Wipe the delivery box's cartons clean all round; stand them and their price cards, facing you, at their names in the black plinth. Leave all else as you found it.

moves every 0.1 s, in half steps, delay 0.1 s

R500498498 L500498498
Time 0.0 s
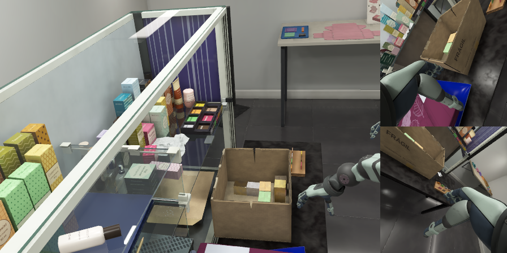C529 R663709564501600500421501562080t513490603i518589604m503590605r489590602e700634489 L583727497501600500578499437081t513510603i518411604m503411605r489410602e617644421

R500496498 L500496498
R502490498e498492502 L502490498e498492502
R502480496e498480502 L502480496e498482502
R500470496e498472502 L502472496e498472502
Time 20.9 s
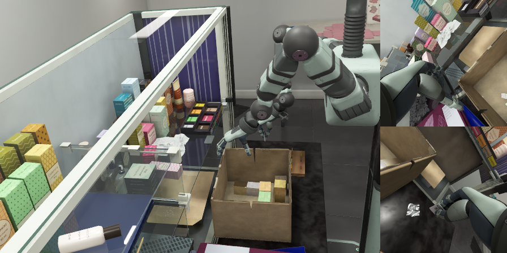C529 R556732638499600499402500522000t512532604i517544605m503543605r490540602e586623673 L520690535500600500597500477081t513510603i518411604m503411605r489410602e566585493

R448430454496500498500
R454432445492502499500
R455432439490502499500
R455432435490500499500
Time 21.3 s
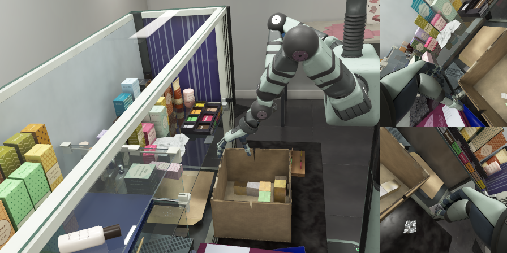C529 R544716627500600494403501522000t512532604i517544605m503543605r490540602e581609660 L520690535500600500597500477081t513510603i518411604m503411605r489410602e566585493

R457434435490500499500
R457432435490500499500
R457432437490498501500
R457432437490498501500
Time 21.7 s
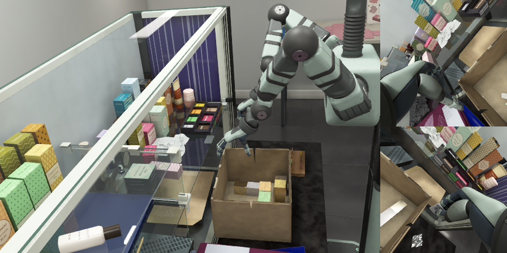C529 R534701612501599487403504522000t512532604i517544605m503543605r490540602e581599650 L520690534500600500597500477081t513510603i518411604m503411605r489410602e566585493

R455434437490500499500
R454438441490500499500
R446448454492500501500
R436460471494500500500
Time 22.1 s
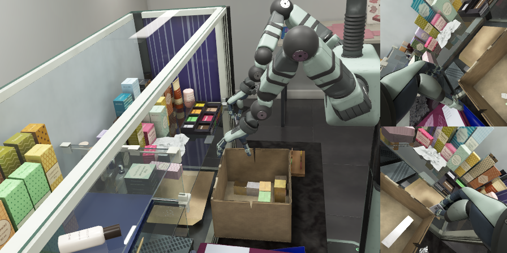C529 R523688599501598479402506521000t512532604i517544605m503543605r490540602e581594643 L520690534500600500597500477081t513510603i518411604m503411605r489410602e566585493

R427476489
R420492506498498502500e471532492
R425506514
R441518514
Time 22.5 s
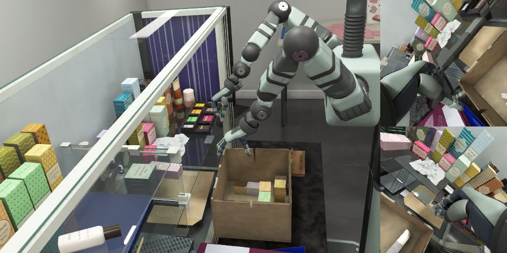C529 R506684597501597477402506521000t512532604i517544605m503543605r490540602e576599640 L520690534500600500597500477081t513510603i518411604m503411605r489410602e566585493

R463524511
R484526507
R496522502
R502516502
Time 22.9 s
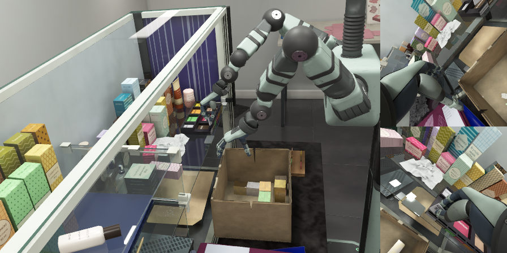C529 R499689599501597477402506521000t512532604i517544605m503543605r490540602e572604639 L520690534500600500597500477081t513510603i518411604m503411605r489410602e566585493

R502510502t500507498m501496498
hold
hold
hold
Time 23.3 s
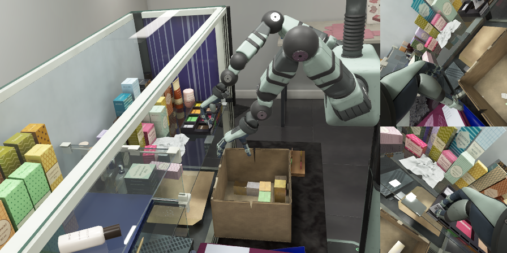C529 R498691599501597477402506521000t512532604i517544605m504543605r490540602e572605639 L520690534500600500597500477081t513510603i518411604m503411605r489410602e566585493

hold
hold
R504498502
R504498504
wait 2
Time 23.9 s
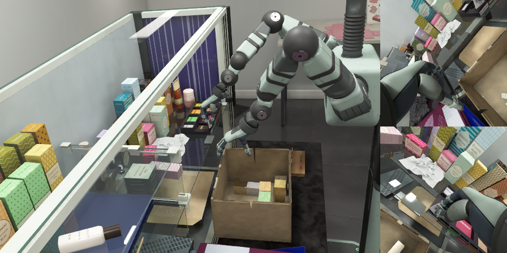C529 R499691599501597477402506521000t512532605i517544605m504543605r490540602e572605639 L520690534500600500597500477081t513510603i518411604m503411605r489410602e566585493

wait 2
R504500502498498502500
R502504504496496502500
R502506506494496504500
R502506504496496504500
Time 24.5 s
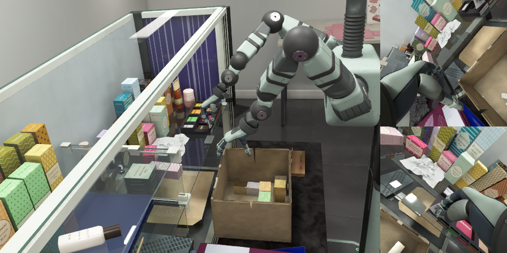C529 R498692599500597475402505519000t512532605i517544605m504543605r490540602e572606641 L520690534500600500597500477081t513510603i518411604m503411605r489410602e566585493

R502508502
R502508502
R502506500
R504504500
